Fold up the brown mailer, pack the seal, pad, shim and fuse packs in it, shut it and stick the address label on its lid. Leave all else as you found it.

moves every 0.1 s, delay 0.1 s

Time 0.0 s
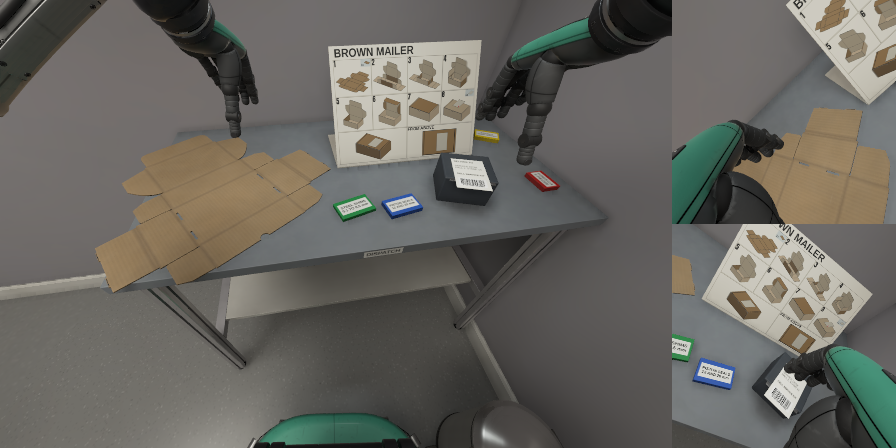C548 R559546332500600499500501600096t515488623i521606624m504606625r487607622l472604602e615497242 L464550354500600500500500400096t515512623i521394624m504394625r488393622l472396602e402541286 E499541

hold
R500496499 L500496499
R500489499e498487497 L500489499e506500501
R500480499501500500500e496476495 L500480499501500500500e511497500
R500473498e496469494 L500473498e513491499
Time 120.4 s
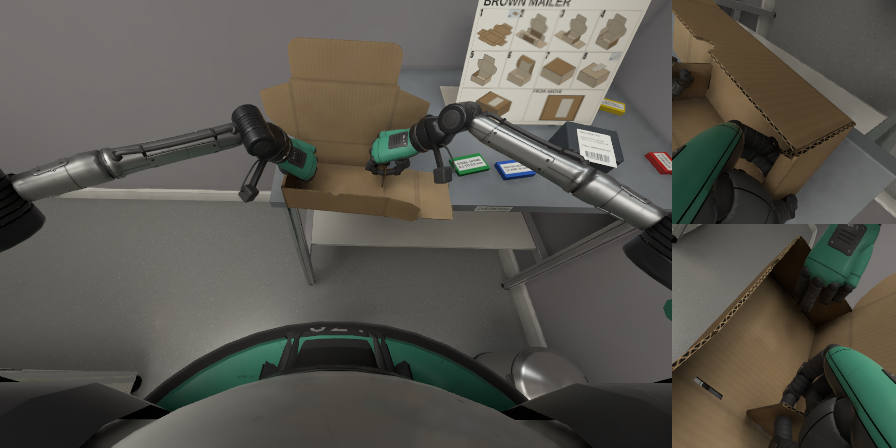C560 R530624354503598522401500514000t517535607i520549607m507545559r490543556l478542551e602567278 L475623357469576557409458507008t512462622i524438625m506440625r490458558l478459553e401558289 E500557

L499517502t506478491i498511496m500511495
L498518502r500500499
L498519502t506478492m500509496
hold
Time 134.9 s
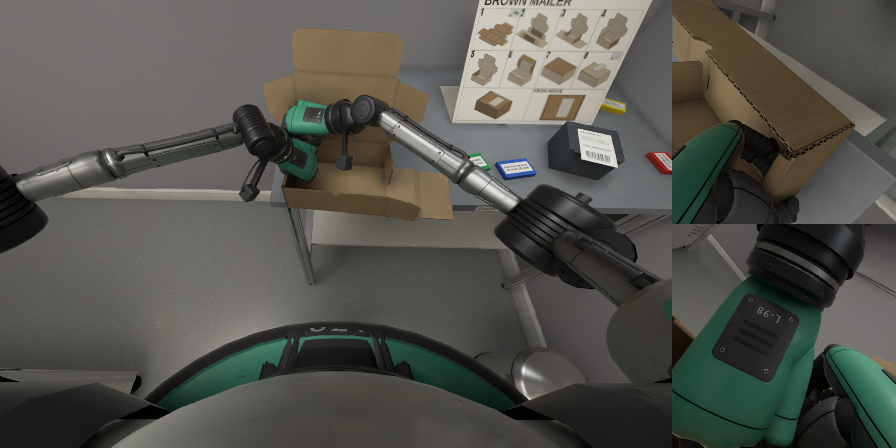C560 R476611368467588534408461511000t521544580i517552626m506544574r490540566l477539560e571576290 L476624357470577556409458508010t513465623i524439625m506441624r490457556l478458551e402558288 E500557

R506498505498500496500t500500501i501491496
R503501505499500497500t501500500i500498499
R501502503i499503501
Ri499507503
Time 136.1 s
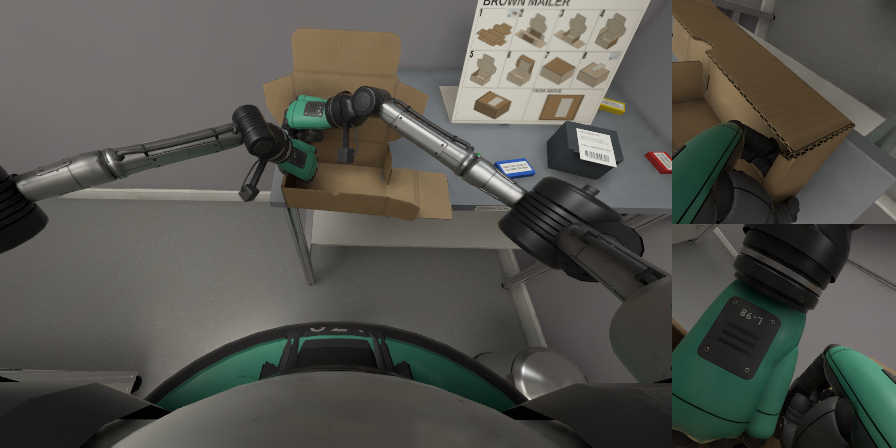C560 R478609369471589534407465512000t521544580i517547624m506544574r490540566l477539560e571574292 L475624358469577556409458508010t513465623i524439625m506441624r490457556l478458551e401559289 E500557

hold
R499502503
hold
Rl499500500
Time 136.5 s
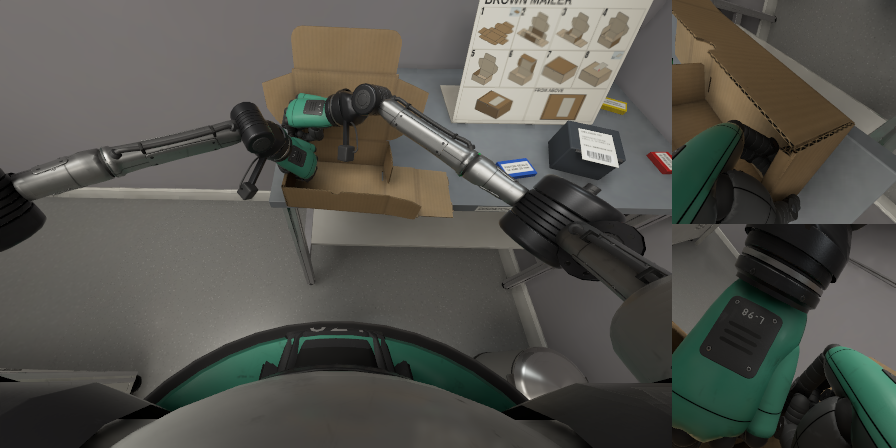C560 R478609368472590534407466512000t521544580i517548624m506544574r490540566l478539560e572574291 L475623357470578556409459508009t515464623i524438625m506441624r490457556l478458551e401558288 E500557

hold
R499503500499500498500i500501500 Lt500493498i499504498
R498505500498500493500
R497508500498500488500 L500503500
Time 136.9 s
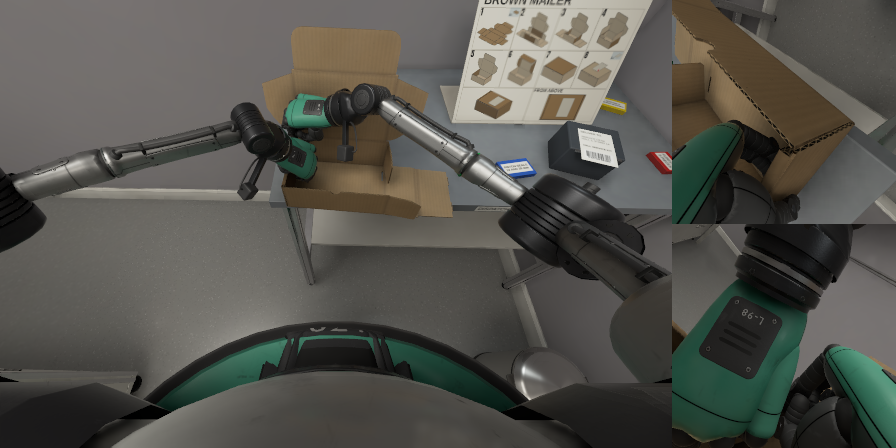C560 R478609369473590533406468512000t521544580i517547624m506544574r490540566l478539560e571574291 L475624357470577556409459508009t514464623i524438625m506441624r490457556l478458551e401558288 E500557

R497511500498500485500
R498514499498500486500i500501501
R500516499498500491500
R502518499i500503501
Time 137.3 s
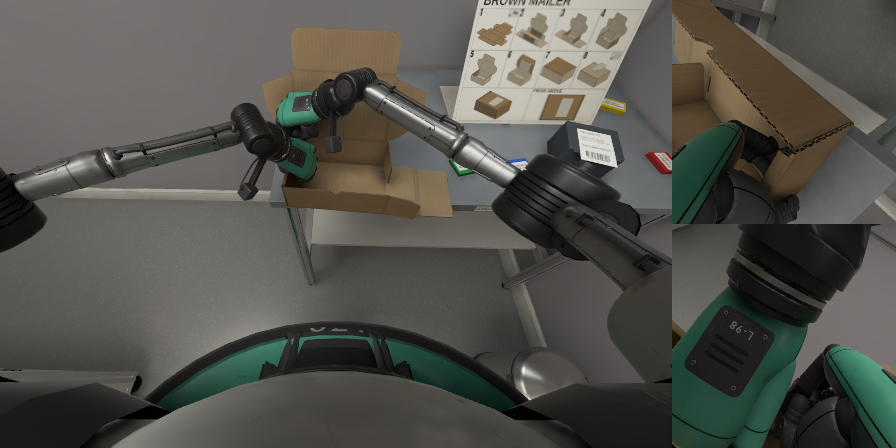C560 R477609369488594533402484513000t521544580i517546624m506544574r490540566l478539560e567569296 L475624358470577556409459508009t514464623i523438625m506441625r490457556l478458551e401558288 E500557

R503520499
Ri500503501
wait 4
R502522500
R502523500
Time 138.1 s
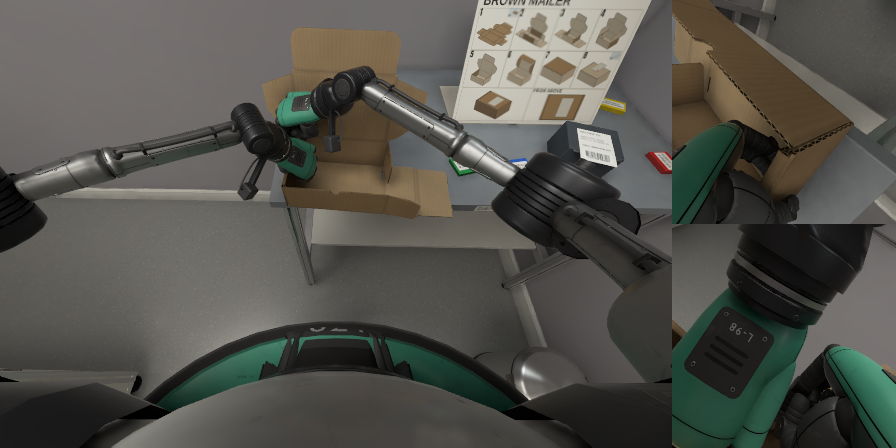C560 R477609369489594533402484513000t521544580i517547624m506544574r490540566l478539560e567568296 L475624358470577556409459508009t514464623i523438625m506441625r490457556l478458551e401558288 E500557

hold
R503524499
hold
hold
hold
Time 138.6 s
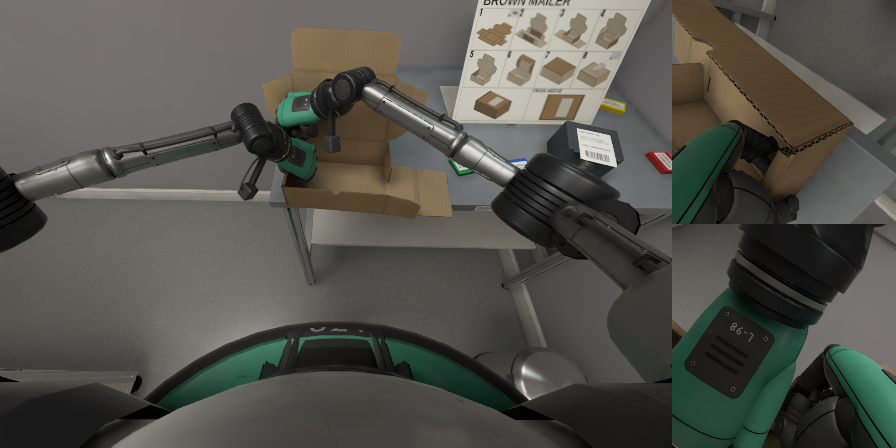C560 R477609369488594533402483513000t521544580i517547624m506544574r490540566l478539560e567568296 L475624358470577556409459508009t513464623i523438625m506441625r490457556l478458551e401558289 E500557

L500504501t501487496i499508498m500507496
L500507501t503476490i498513495m500512493r500500501
L500510500t504470486i498516494m499515492
L500512500m499515492r499500500
R502525500 L500514501r500500499
L500515501t506470485m501513493
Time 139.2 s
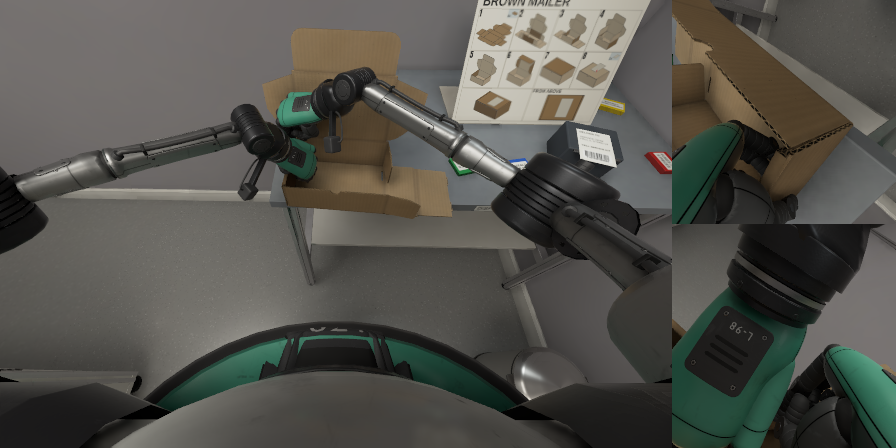C560 R477609370489594533402483513000t521544580i517547624m506544574r490540566l477539560e567569297 L475624358471578556409460508007t513463622i524440624m504442624r490457557l478458551e401559289 E500557

Lt506470486
L500516500
hold
Ri500502500 L499516500
hold
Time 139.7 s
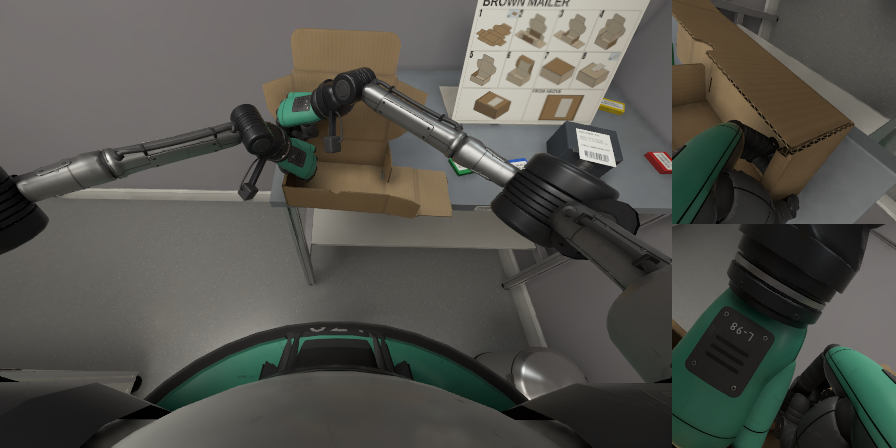C560 R477609370488593534402483513000t521544580i517547624m506544574r490540566l477539560e567569297 L475624359471577556409460508007t514463623i524440624m506442624r490457556l478458551e401559289 E500557

Ri500503501
Ri499506502
Ri500501500 L500504503499500500500t503481492i498509497m500508496
Ri500503501 L502506501499499501500t500497499i500502499m500501499
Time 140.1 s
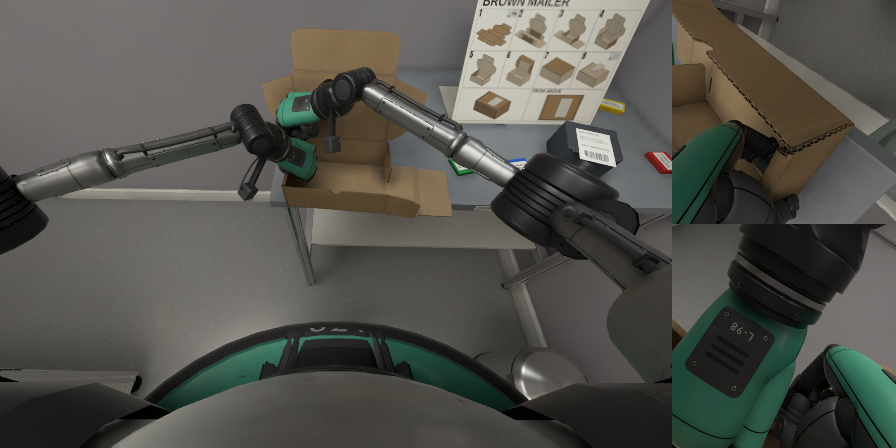C560 R477609370488593534402483513000t521544580i517548624m506544574r490540566l477539560e567569297 L475624359471578556409460509007t514463623i524440624m506442624r490457556l478458551e401559289 E500557

L504509500501499503500t500501500i500499500m500499500
Ri500503501 L506509499t500501500i500498500m500498500
Ri501497499 L506509500t501500500i500498500m500497501
Ri500499500 Lt501499500i500497500m500497500
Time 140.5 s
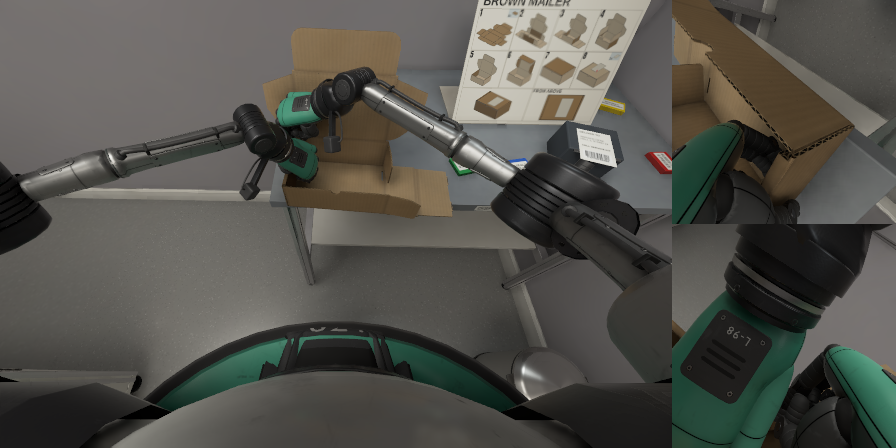C560 R477609370488594533402483513000t521544580i517547624m506544574r490540566l478539560e567568297 L476624358470578556409459508014t512469623i524438624m506441623r490457556l478458551e402559289 E500557

Ri501494498 Lt502506501i500492501m500492501r500501502l500501502
Ri501497499 Lt503509501i500492501m500490501r500503503
R505524501i501495498 Lt504509501r500502506l501502505
R505525501i501494498l501500500 Lt504505501m500496501r500501504l501501504
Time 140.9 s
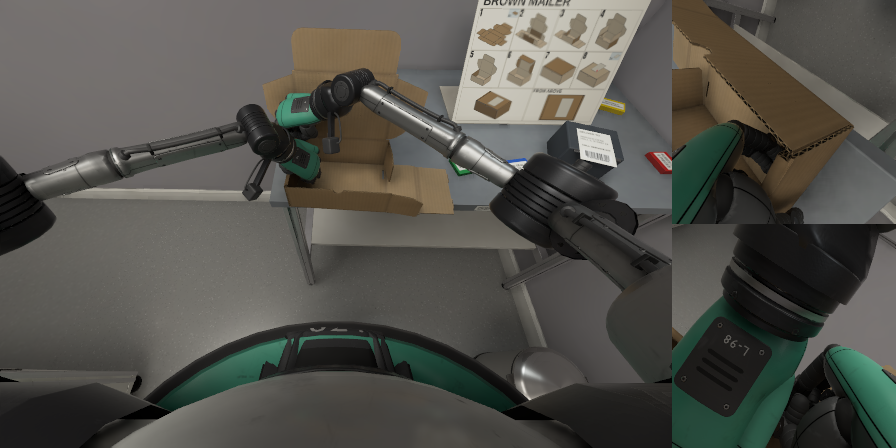C560 R477610369488594533402483513000t521544580i517547624m506544574r490540566l478539560e567569296 L477625358470578555409459509031t513477624i524431625m506432625r490460559l478459553e403559290 E500557

Lt504503501r500500503l500500503
Ri502492497 L500508502503500500500t503500500i500496500r500500502l500500502
Ri502491496 L500509504507500499500t503498500i500496501r500500502
L500511504509500499500t503497500i500496501r500500502l501500502
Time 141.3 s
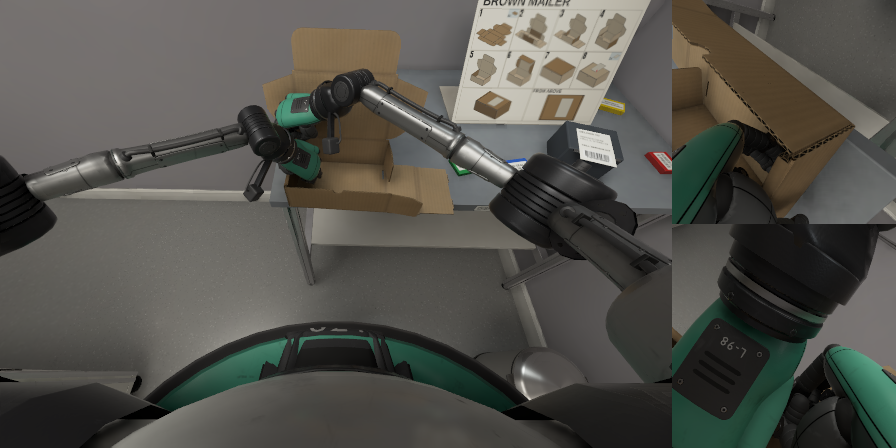C560 R477610370488594533402483513000t521544580i518546624m506544574r490540566l478539560e567569296 L477624358470576557409458508038t515483624i523430625m506429625r490460563l478460557e403559290 E500557

Ri501490495l499500500 L500514503t501495500i500499501m500502500r500500502l501501502
L500518502t501490499i500503499m500504499r500499500l501500500
L499519502i500504499r500499498l500500498
Ri502489495 L499519502t502496500i501500500m500498500r500500501l500500501
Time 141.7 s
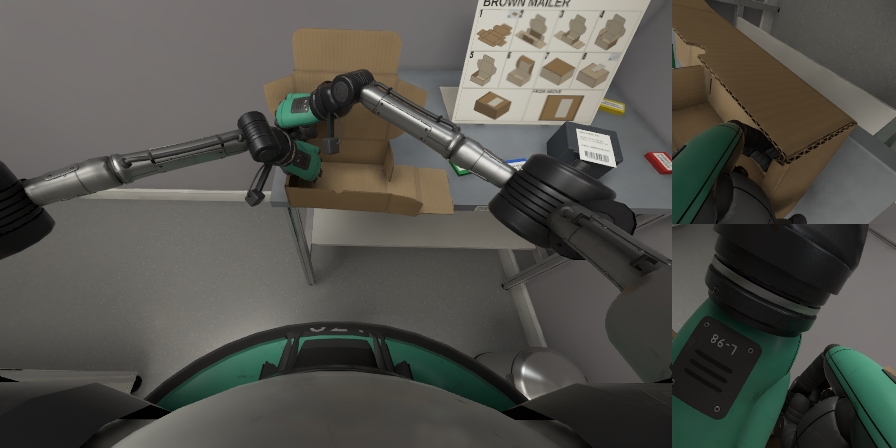C560 R477610370488593534402483513000t521544580i518544623m506544574r490540566l478539560e567569297 L478624359471574561409459506035t513481624i523430625m506432625r490459565l479461559e403560289 E500557

R506526501 Lt503497501i500498501m500496501
L498519503503499500500t504497501
Ri502491496 L498519503t505494501
Ri501493496
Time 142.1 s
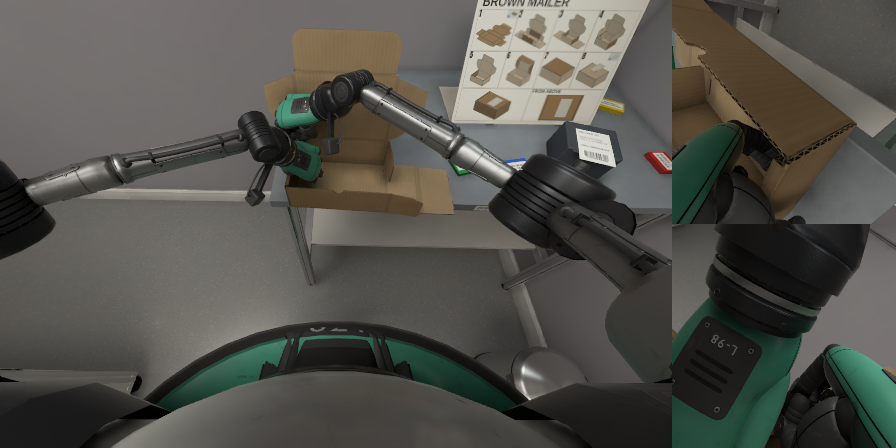C560 R477610370488593534402483513000t521544580i518544623m506544574r490540566l478539560e566569297 L478624359471574561409459506039t512483624i523430626m506429625r490460566l479461560e403560289 E500557

Ri502492496 Lt506491501
Ri501494497 Lt507490501i501498500
R505523501 Lt507490500
R505514501i501493497 L499520503t507489500
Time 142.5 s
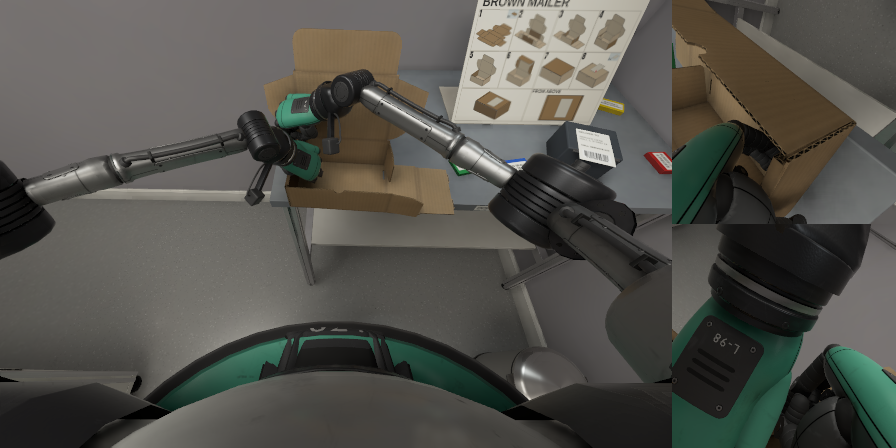C560 R477610370488593534402483513000t521544580i518544623m506544574r490540566l478539560e567569297 L478624359471574561409459506038t513481625i524429626m506429626r490460566l479461560e403560290 E500557

R513506500496499498500
R532502498496499502500i502491496 Lt506490500
R550502494496499505500 L499520502t505490499
R560508489496500506500i502487494 L498519502t505491499i499500500
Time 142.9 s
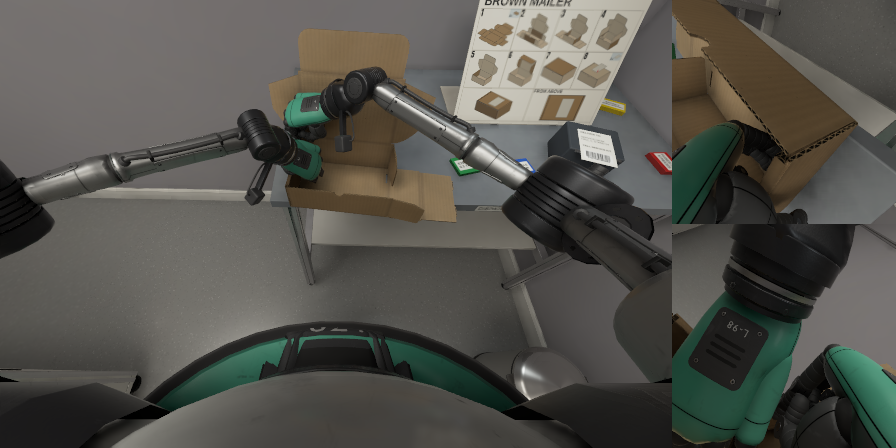C560 R485609367487594530402483512000t521544580i519543623m506544574r490540566l478539560e572569295 L478624358471574560409460506034t515478625i524428626m506429626r490460566l479461560e403560289 E500557

R555511485496499507500i499503501
R552515482496499507500i499508504
R543514485497499506500i498509504e535504473 Lt504494499
R525509493
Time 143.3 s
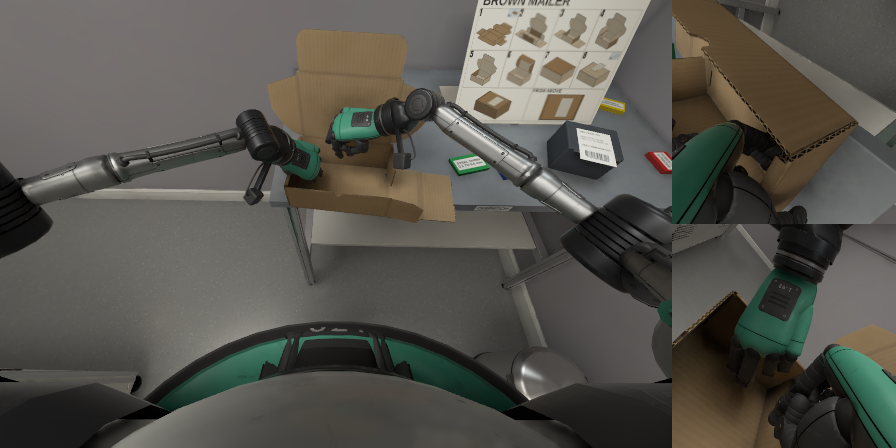C560 R506613359478594526404474513000t521544580i518545623m506544574r490540566l478539560e590573284 L478624359471574560409459506032t516475624i523428626m506429626r490460566l479461560e402560289 E500557

Lt503496500
R501502503
R500502503 Lt503496500
R496499505 Lt503496500
